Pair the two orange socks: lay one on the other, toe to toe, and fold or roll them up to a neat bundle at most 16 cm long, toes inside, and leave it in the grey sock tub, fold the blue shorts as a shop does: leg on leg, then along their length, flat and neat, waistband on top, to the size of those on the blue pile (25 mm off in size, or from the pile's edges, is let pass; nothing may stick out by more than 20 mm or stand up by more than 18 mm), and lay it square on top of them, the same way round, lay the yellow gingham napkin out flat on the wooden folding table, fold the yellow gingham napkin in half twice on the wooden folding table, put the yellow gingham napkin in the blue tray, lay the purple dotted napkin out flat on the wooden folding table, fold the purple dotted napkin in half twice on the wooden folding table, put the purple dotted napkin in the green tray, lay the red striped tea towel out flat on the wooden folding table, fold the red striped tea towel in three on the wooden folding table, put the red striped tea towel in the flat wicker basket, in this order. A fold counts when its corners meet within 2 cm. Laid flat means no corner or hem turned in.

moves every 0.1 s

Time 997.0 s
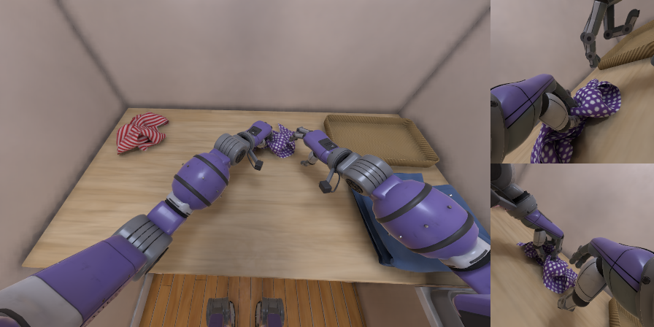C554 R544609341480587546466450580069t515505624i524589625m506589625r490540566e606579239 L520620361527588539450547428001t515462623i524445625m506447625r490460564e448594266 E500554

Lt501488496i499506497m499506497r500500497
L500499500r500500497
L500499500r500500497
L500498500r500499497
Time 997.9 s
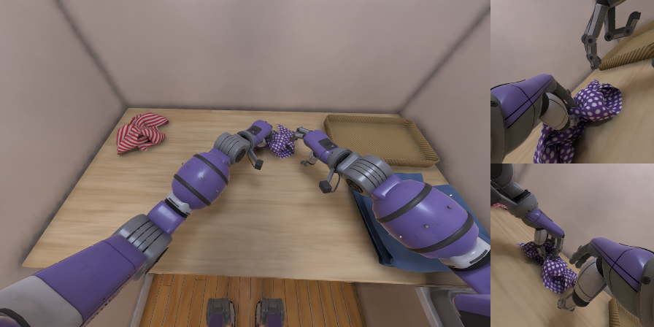C554 R544609341480587546466450580069t515505624i524589625m506589625r490540566e606579239 L520619361527588539450547428000t514460623i524448624m506448624r490457556e448594266 E500554

hold
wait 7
Re496504498
Re489512494
Re483519491
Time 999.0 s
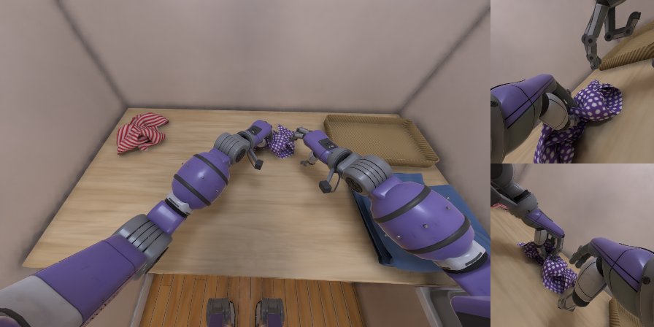C554 R544609341480587546466450580069t515505624i524589625m506589625r490540566e604582238 L520619361527588539450547428000t514460623i524448624m506448624r490457556e448594266 E500554

Re479521490
Re477521491
Re477518492
hold
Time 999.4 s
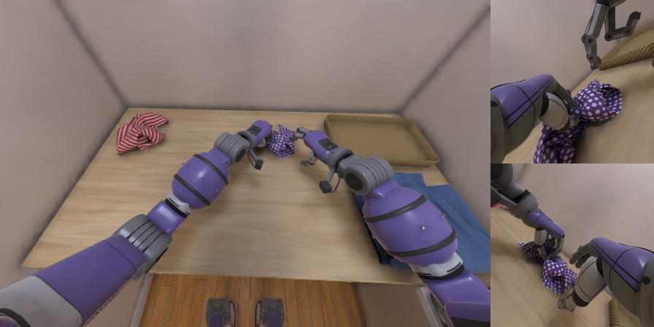C554 R544609341480587546466450580069t515505624i524589625m506589625r490540566e595590234 L520619361527588539450547428000t514460623i524448624m506448624r490457556e448594266 E500554

hold
hold
hold
R501498499 L500493500
R504496499 L499484500
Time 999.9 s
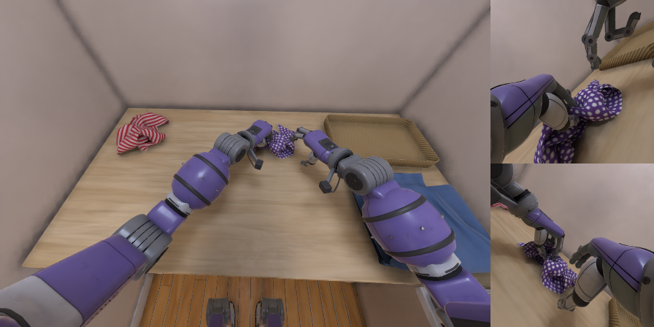C554 R545609341480587546466450580069t515505624i524589625m506589625r490540566e594590233 L520618361527588539450547428000t514460623i524448624m506448624r490457556e448594266 E500554

R507494498 L498475500
R508493497500501500500 L497468500501500499500
R509493496 L497465500e488492511
R509493496500501500500 L497465499501500499500e485489514
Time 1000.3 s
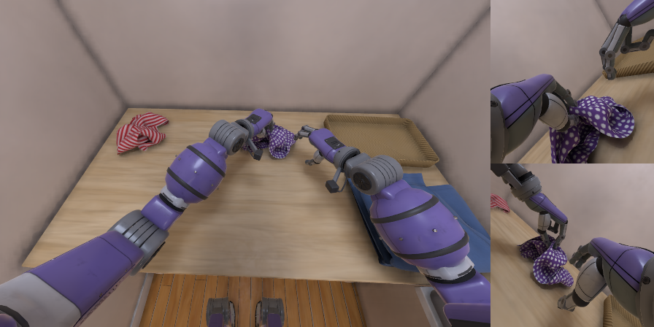C554 R548606340481587546466450580069t515505624i524589625m506589625r490540566e597589232 L519605360528587540450548428000t514460623i524448624m506448624r490457556e446592269 E500554

R509492496 L497465499e483486516
R508492497 L497467498501500499500e486487514
R506493497 L494467497502500499500e489491509
R504493497 L492466496502499499500e492494506
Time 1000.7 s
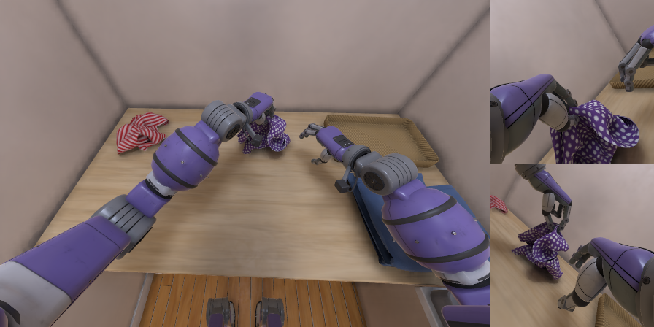C554 R551603339481587546467450580069t515505624i524589625m506589625r490540566e600586231 L517591360529586542451551429000t514460623i524448624m506448624r490457556e440587274 E500554

R502493497501499500500 L491465496503499498500
R501493497 L489467495503499498500
R500492497501498501500 L488467495503499498500
R500492498501498501500 L489467495503498498500
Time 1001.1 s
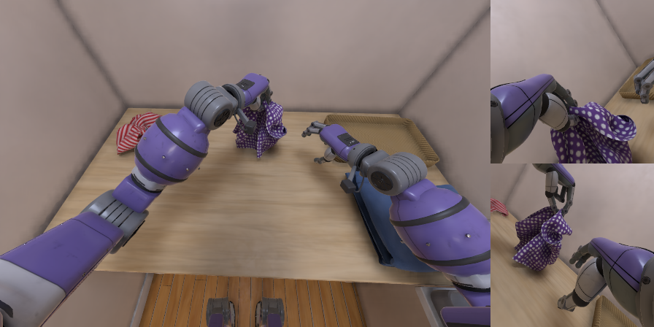C554 R552599337479586547466449579069t515505624i524589625m506589625r490540566e602584230 L513576358530583546454555430000t514460623i524448624m506448624r490457556e436584276 E500554

R500493498 L489468495504498497500
R500493497501499500500 L489468494504499497500
R500493497501498501500 L488467494503499498500
R500493498501498501500 L488468494503499498500
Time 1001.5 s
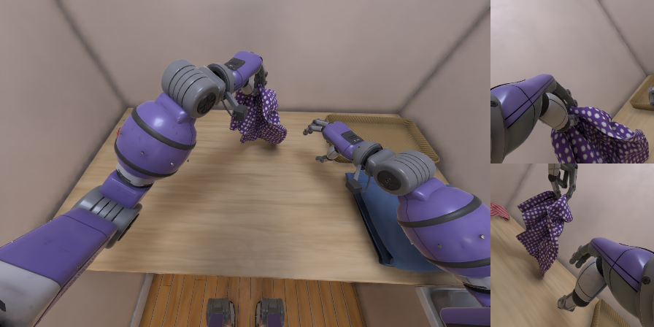C554 R552596336478585548464447577069t515505624i524589625m506589625r490540566e604582230 L508561355532580551458560433000t514460623i524448624m506448624r490457556e434582278 E500554

R499494498501498500500e502498499 L488469493504498497500
R498495497501498500500 L488469492505499497500
R498495497502497501500 L488468492505499497500
R498495497 L488469492505499497500
